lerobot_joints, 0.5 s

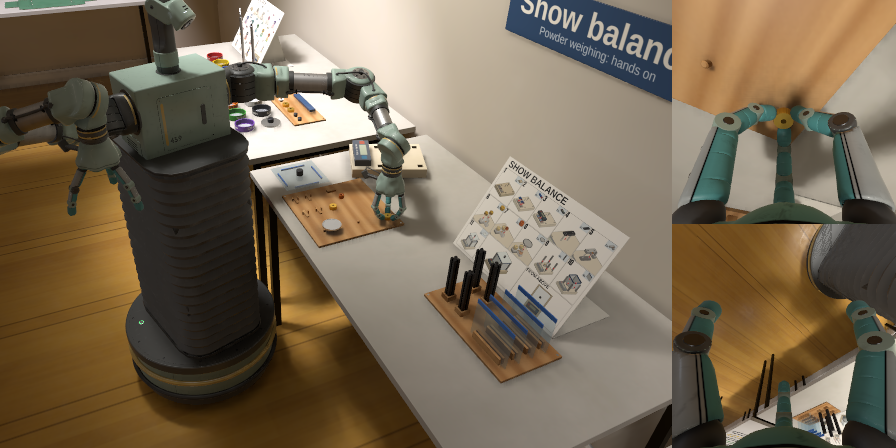R joints 125 67 -94 123 -112 135 100, 339 -328 304, 0 0 -100, 0 100 0, 142, tips 0 -82 147, 71 41 147, -71 41 147. L joints 87 62 -105 87 -116 86 135, 491 441 16, -1 0 -100, -71 70 0, 20, tips 0 17 146, 16 -9 146, -16 -9 146. Torso joints 279. Base. Camera 1520 -662 1029, -62 54 -58, 64 77 2
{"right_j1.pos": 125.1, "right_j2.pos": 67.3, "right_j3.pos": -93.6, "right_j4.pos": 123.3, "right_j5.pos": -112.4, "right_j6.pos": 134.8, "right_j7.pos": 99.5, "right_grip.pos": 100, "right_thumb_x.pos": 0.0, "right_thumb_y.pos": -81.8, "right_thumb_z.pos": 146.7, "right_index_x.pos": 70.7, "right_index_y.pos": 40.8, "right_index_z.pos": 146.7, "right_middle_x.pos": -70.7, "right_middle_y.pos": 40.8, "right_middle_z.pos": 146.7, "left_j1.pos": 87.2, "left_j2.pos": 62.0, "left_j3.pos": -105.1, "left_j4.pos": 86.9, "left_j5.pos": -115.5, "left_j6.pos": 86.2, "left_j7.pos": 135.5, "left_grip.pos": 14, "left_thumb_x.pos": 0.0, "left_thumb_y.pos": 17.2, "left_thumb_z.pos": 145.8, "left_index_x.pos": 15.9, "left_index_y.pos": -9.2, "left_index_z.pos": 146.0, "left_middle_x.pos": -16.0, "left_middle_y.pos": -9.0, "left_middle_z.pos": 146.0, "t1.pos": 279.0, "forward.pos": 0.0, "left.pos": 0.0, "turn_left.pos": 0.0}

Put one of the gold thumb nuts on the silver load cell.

{"right_j1.pos": 125.2, "right_j2.pos": 67.3, "right_j3.pos": -93.6, "right_j4.pos": 123.3, "right_j5.pos": -112.4, "right_j6.pos": 134.8, "right_j7.pos": 99.6, "right_grip.pos": 100, "right_thumb_x.pos": 0.0, "right_thumb_y.pos": -81.8, "right_thumb_z.pos": 146.7, "right_index_x.pos": 70.7, "right_index_y.pos": 40.8, "right_index_z.pos": 146.8, "right_middle_x.pos": -70.7, "right_middle_y.pos": 40.8, "right_middle_z.pos": 146.8, "left_j1.pos": 89.0, "left_j2.pos": 66.6, "left_j3.pos": -104.8, "left_j4.pos": 89.8, "left_j5.pos": -116.7, "left_j6.pos": 88.2, "left_j7.pos": 138.7, "left_grip.pos": 4, "left_thumb_x.pos": 0.0, "left_thumb_y.pos": 11.9, "left_thumb_z.pos": 143.4, "left_index_x.pos": 8.3, "left_index_y.pos": -4.4, "left_index_z.pos": 142.2, "left_middle_x.pos": -8.0, "left_middle_y.pos": -5.0, "left_middle_z.pos": 143.0, "t1.pos": 279.0, "forward.pos": -0.1, "left.pos": 0.0, "turn_left.pos": 0.0}
